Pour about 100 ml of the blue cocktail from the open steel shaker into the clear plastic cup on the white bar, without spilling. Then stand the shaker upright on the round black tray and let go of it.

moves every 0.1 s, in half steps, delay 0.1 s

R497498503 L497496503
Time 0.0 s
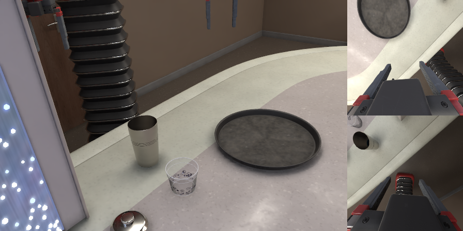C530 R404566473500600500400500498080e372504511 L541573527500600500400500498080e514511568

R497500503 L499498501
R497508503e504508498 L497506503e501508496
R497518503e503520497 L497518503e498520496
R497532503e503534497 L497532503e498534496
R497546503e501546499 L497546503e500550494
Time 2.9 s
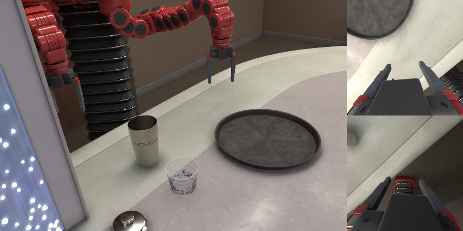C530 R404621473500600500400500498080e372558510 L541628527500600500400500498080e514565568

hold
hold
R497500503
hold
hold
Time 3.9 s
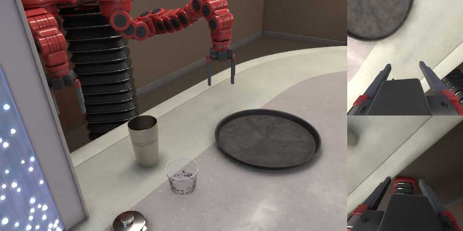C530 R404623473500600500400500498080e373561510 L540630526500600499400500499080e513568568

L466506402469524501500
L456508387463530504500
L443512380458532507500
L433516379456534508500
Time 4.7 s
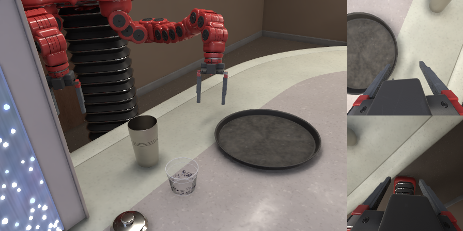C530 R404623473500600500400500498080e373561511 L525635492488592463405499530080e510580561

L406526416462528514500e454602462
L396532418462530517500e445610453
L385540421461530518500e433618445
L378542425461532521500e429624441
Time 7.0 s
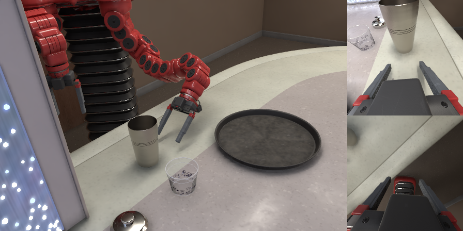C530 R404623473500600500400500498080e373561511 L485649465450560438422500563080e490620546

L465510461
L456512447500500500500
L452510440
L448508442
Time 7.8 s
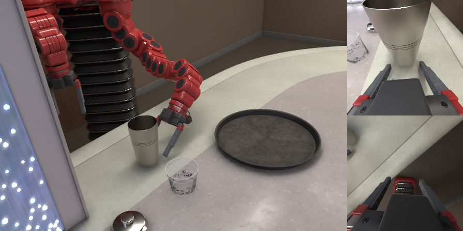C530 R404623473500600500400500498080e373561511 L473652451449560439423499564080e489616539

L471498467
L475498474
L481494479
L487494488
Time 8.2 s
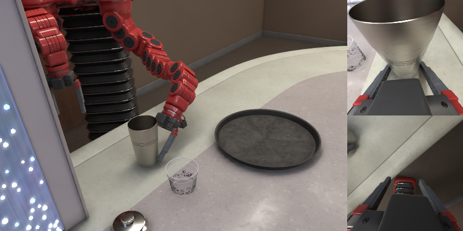C530 R404623473500600500400500498080e373561511 L469653445449560439423499564080e488614535

hold
hold
hold
L497498503500500500460
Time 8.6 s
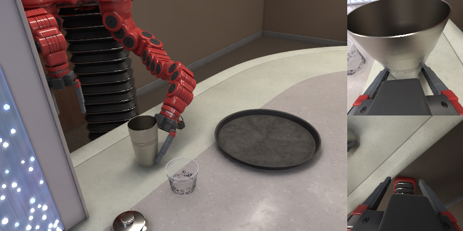C530 R404623473500600500400500498080e373561511 L468652443449560438423500563080e487614534

L497498503500500500460
L497498503500500500460
L499498501500500500460
L499498501500500500490
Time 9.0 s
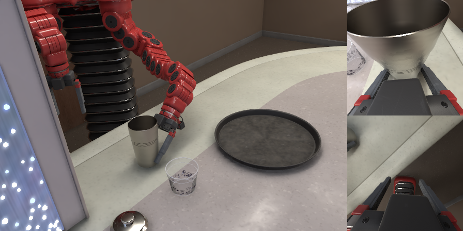C530 R404623473500600500400500498080e373561511 L468652443449560438423500563077e487614534

L499498501500500500490
L497498503500500500490
hold
hold
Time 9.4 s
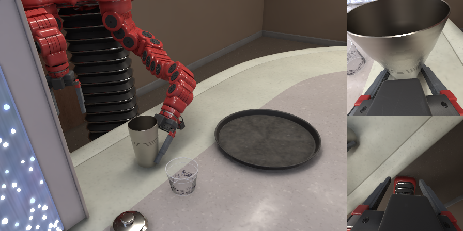C530 R404623473500600500400500498080e373561511 L468652443449560438423500563077e488614533

hold
hold
hold
L501488501498500496500
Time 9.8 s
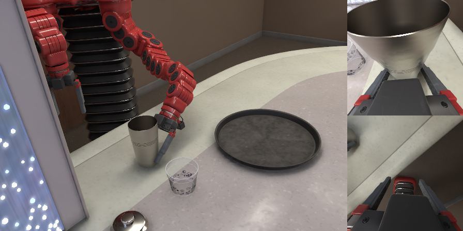C530 R404623473500600500400500498080e373561511 L468652443449560438423500563077e487614533

L507476501496498493500
L521454498491494486500e480498498
L535434495487488482500e467500499
L558416486482482475500e459502491
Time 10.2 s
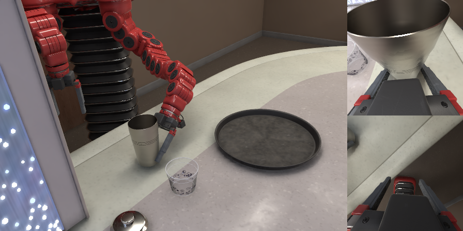C530 R404623473500600500400500498080e373561511 L469651443452561437422503563077e486613534

L576410478482476469500e461496483
L591410471481472465500e471486481
L602414465481468462500
L608422462482466461500
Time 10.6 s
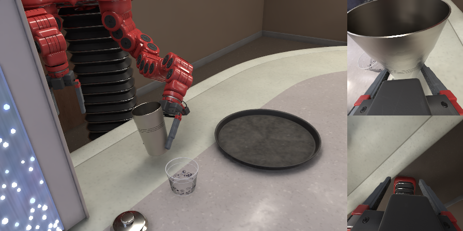C530 R404623473500600500400500498080e373561511 L479638440468561427418520553077e481613532

L615426460483464459500
L618434457485462458500
L618442454486462459500
L618452454489462459500
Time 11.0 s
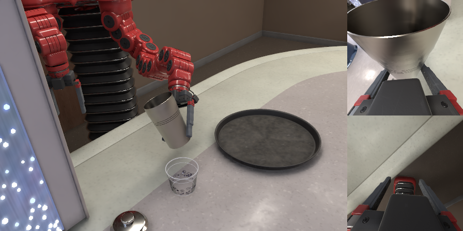C530 R404623473500600500400500498080e373561511 L496628434494559419416540536077e479609529

L618460454489462459500
L612464455490464458500
L608474456493464458500
L599480456496464458500
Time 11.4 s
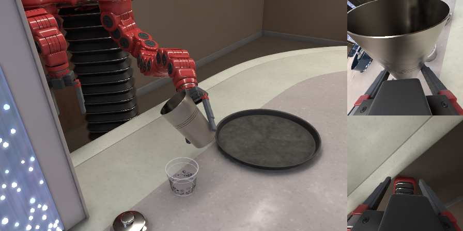C530 R404623473500600500400500498080e373561511 L515623426522554418421559518077e480605524

L589486458499466458500
L574490463499472460500
L556492470498476465500
L535496478499484475500
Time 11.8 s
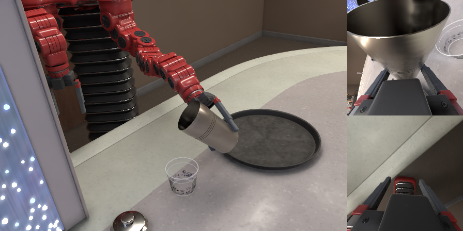C530 R404623473500600500400500498080e372561511 L530622419547546425434575505077e479602516

L519494488498488482500
L508490494500494489500
hold
hold
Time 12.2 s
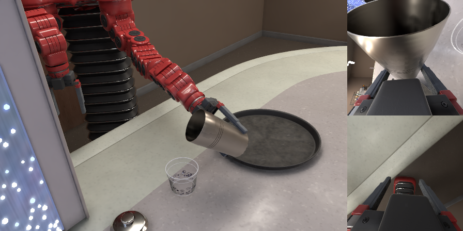C530 R404623473500600500400500498080e373561511 L535623415558540429443582500077e477601511

hold
hold
hold
hold
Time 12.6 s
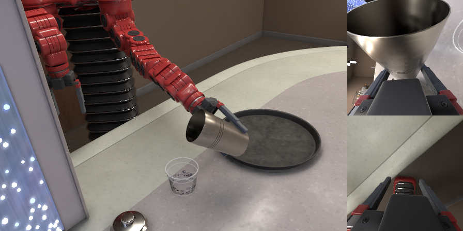C530 R404623473500600500400500498080e373561511 L535623415558540429444583500077e476600511

hold
L496494504
hold
hold
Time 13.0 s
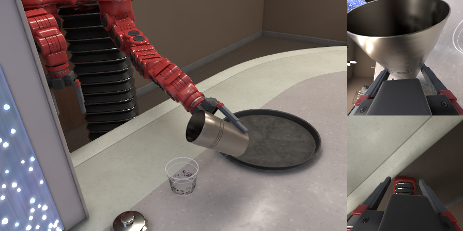C530 R404623473500600500400500498080e373561511 L535623415558540429444583500077e476600511

L499500504498500496500
L500508503501500490500
L503520503501500482500
L504526504502500474500
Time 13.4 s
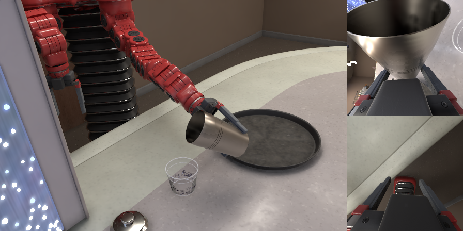C530 R404623473500600500400500498080e373561511 L535624415559539429445583500077e476602510

L503528503505500469500
L503526506505500466500
L499518504506500467500
L494510506503500470500
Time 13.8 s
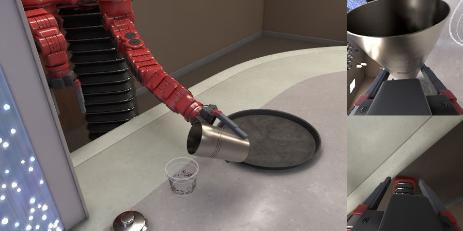C530 R404623473500600500400500498080e373561511 L537628415564532430458591502077e472608509

L494500506502500477500
L492494506501500482500
L493490507502500486500
L495488509503500489500
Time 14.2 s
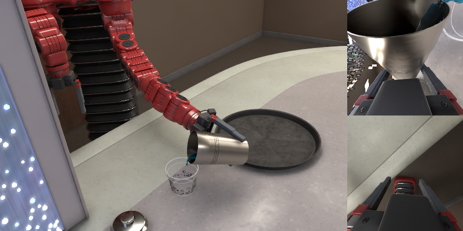C530 R404623473500600500400500498080e373561511 L537630415568523430471596504077e468611508

L496486507501500490500
L496486507500500492500
L496486507501500493500
L496486507501500493500
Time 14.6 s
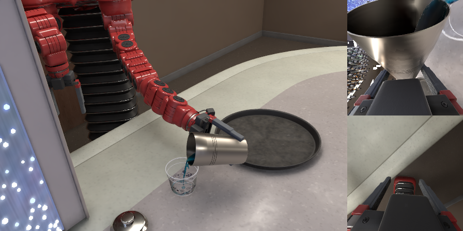C530 R404623473500600500400500498080e373561511 L536629415569520431477597505077e467612508

hold
L496490507
L496490507500500497500
L496490507500500497500
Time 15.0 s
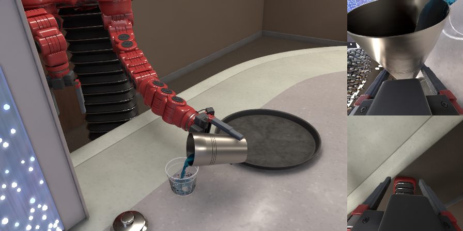C530 R404623473500600500400500498080e373561511 L536628415570518431480598506077e467612508

hold
hold
L496490507
L496488507
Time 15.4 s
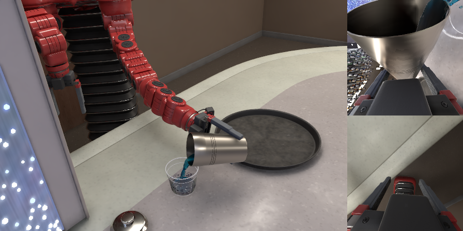C530 R404623473500600500400500498080e373561511 L536628415570518431481598506077e467612508

L499484507499500501500
L499482507497500506500
L499480507497500509500
L496480507497500509500
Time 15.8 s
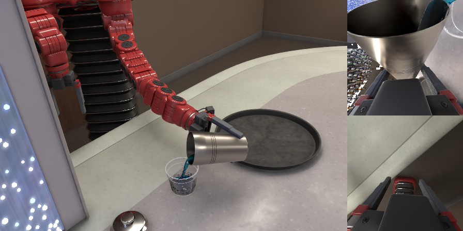C530 R404623473500600500400500498080e373561511 L536627415570518431481598506077e467612508

L494484506499500507500
hold
hold
hold
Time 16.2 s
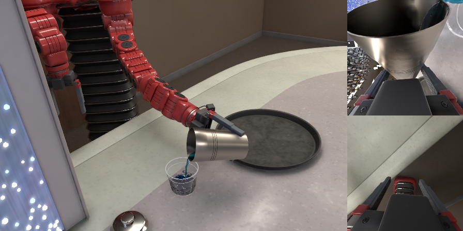C530 R404623473500600500400500498080e373561511 L537626415569520431477597505077e467611508

hold
hold
hold
L496492507
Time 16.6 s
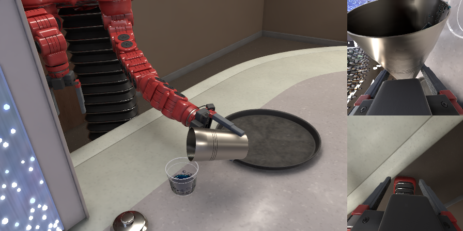C530 R404623473500600500400500498080e373561511 L536625415569521431476597505077e467611508

L495490509
hold
hold
hold
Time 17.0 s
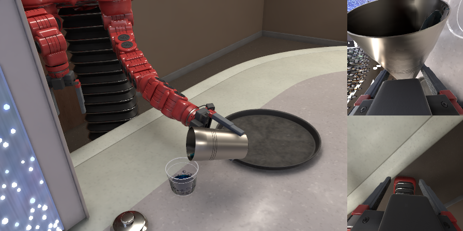C530 R404623473500600500400500498080e373561511 L536625415569521431476597505077e467611508

hold
hold
hold
hold
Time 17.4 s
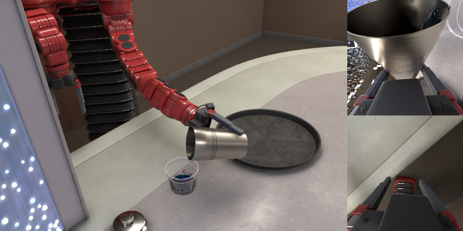C530 R404623473500600500400500498080e373561511 L536625415569521431476597505077e467611509

hold
hold
hold
hold
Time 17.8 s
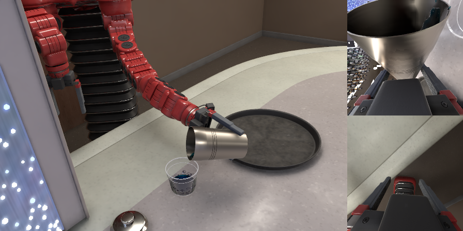C530 R404623473500600500400500498080e373561511 L536625415569521431476597505077e467611509

hold
hold
hold
hold
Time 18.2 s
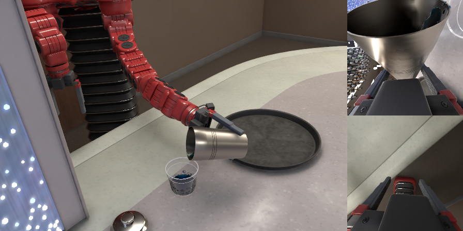C530 R404623473500600500400500498080e373561511 L536625415569521431476597505077e467611509

hold
hold
hold
hold
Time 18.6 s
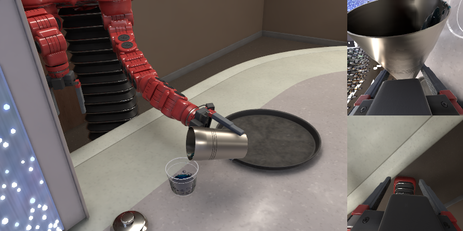C530 R404623473500600500400500498080e373561511 L536625415569521431476597505077e467611509

hold
hold
hold
hold
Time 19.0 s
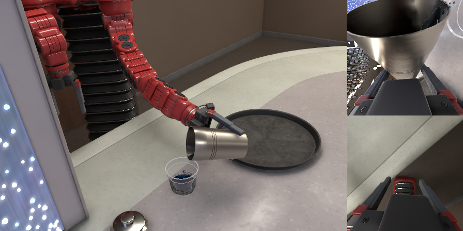C530 R404623473500600500400500498080e373561511 L536625415569521431476597505077e467611509

hold
hold
hold
hold
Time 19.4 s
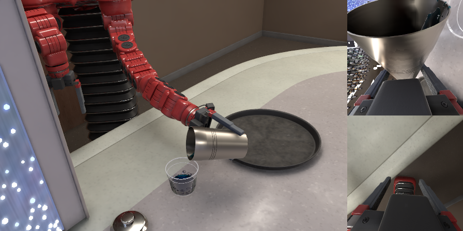C530 R404623473500600500400500498080e373561511 L536625415569521431476597505077e467611509

hold
hold
hold
hold
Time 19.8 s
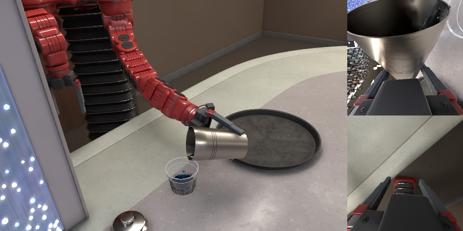C530 R404623473500600500400500498080e373561511 L536625415569521431476597505077e467611509

hold
hold
hold
hold
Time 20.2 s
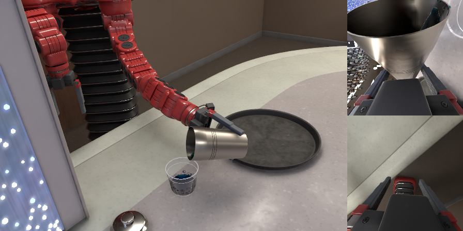C530 R404623473500600500400500498080e373561511 L536625415569521431476597505077e467611509

hold
hold
hold
hold
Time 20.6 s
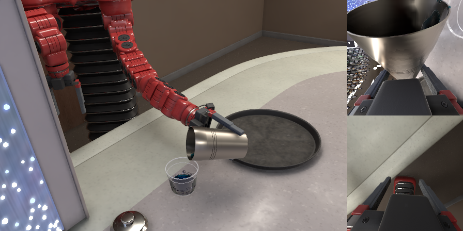C530 R404623473500600500400500498080e373561511 L536625415569521431476597505077e467611509

hold
hold
hold
hold
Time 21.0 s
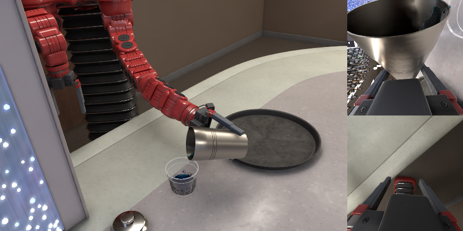C530 R404623473500600500400500498080e373561511 L536625415569521431476597505077e467611509

hold
hold
hold
hold
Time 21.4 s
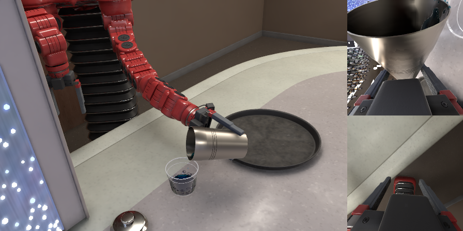C530 R404623473500600500400500498080e373561511 L536625415569521431476597505077e467611509

hold
hold
hold
hold
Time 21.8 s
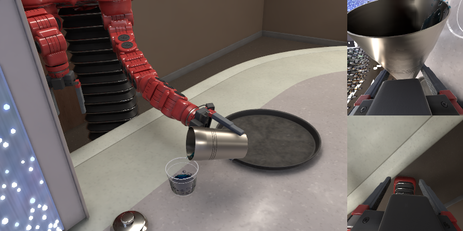C530 R404623473500600500400500498080e373561511 L536625415569521431476597505077e467611509

hold
hold
hold
hold
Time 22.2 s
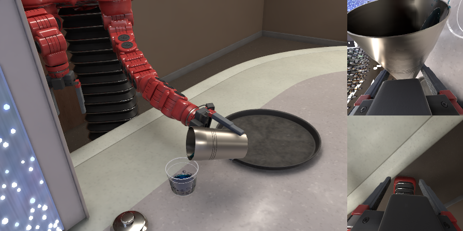C530 R404623473500600500400500498080e373561511 L536625415569521431476597505077e467611509

hold
hold
hold
hold
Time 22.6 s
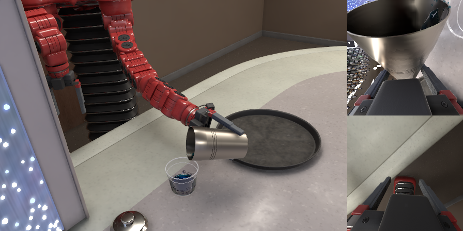C530 R404623473500600500400500498080e373561511 L536625415569521431476597505077e467611509

hold
hold
hold
hold
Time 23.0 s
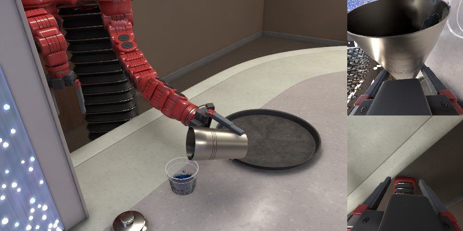C530 R404623473500600500400500498080e373561511 L536625415569521431476597505077e467611509

hold
hold
hold
hold
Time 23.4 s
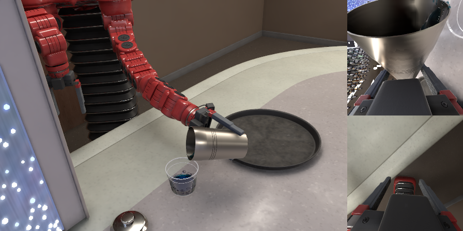C530 R404623473500600500400500498080e373561511 L536625415569521431476597505077e467611509

hold
hold
hold
hold
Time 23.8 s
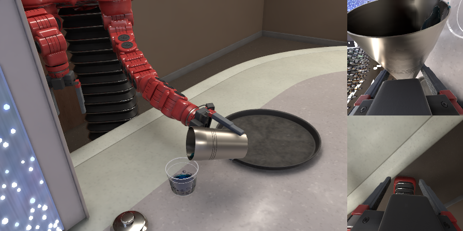C530 R404623473500600500400500498080e373561511 L536625415569521431476597505077e467611509

hold
hold
hold
hold
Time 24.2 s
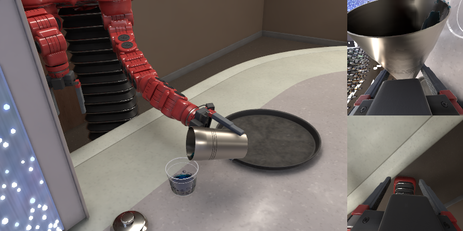C530 R404623473500600500400500498080e373561511 L536625415569521431476597505077e467611509

hold
hold
hold
hold
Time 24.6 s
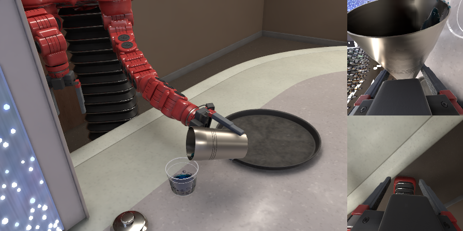C530 R404623473500600500400500498080e373561511 L536625415569521431476597505077e467611509

hold
hold
hold
hold
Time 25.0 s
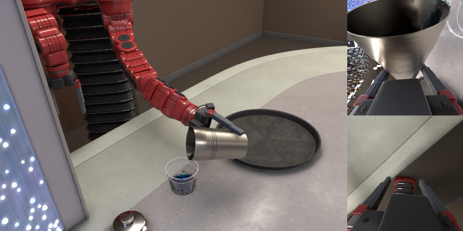C530 R404623473500600500400500498080e373561511 L536625415569521431476597505077e467611509

hold
hold
hold
hold
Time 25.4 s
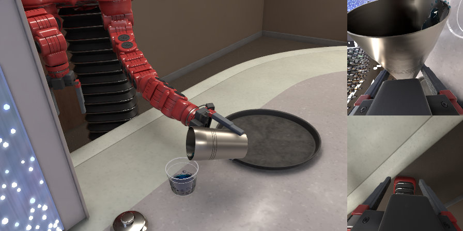C530 R404623473500600500400500498080e373561511 L536625415569521431476597505077e467611509

hold
hold
hold
hold
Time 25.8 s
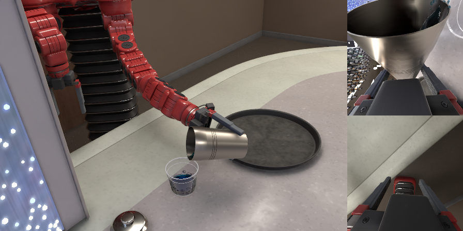C530 R404623473500600500400500498080e373561511 L536625415569521431476597505077e467611509

hold
hold
hold
hold
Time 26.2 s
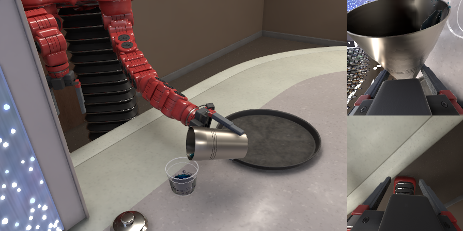C530 R404623473500600500400500498080e373561511 L536625415569521431476597505077e467611509

hold
hold
hold
hold
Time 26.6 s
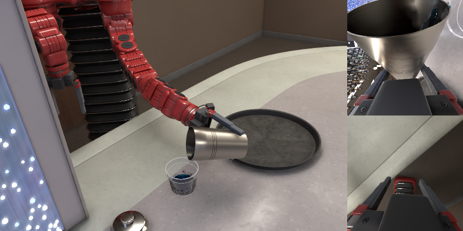C530 R404623473500600500400500498080e373561511 L536625415569521431476597505077e467611509

hold
hold
hold
hold
